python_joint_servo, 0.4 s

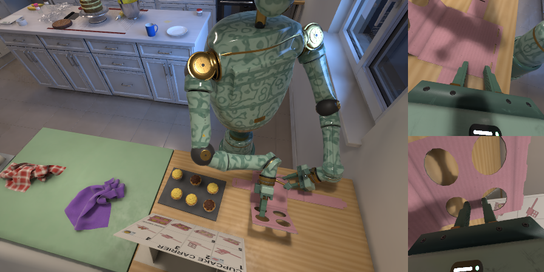R joints 48 22 -90 89 40 -116 63, 477 -170 79, 62 -45 -64, 51 -38 77, 27. L joints 41 14 -61 51 117 -88 -78, 393 35 18, -36 -62 -70, -86 51 0, 36. Torso joints 494. Base. Camera 639 -462 940, -58 21 -79, 39 92 -4
right.servo_j([0.837, 0.380, -1.566, 1.555, 0.705, -2.022, 1.097])
right.gripper.move(0.027)
left.servo_j([0.718, 0.237, -1.060, 0.889, 2.047, -1.531, -1.362])
left.gripper.move(0.036)
torso.move(0.494)
base.move(0.000, 0.000, 0.000)

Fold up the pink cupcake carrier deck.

right.servo_j([0.697, 0.258, -1.615, 1.463, 0.449, -2.357, 1.325])
right.gripper.move(0.017)
left.servo_j([0.713, 0.232, -1.063, 0.876, 2.030, -1.519, -1.375])
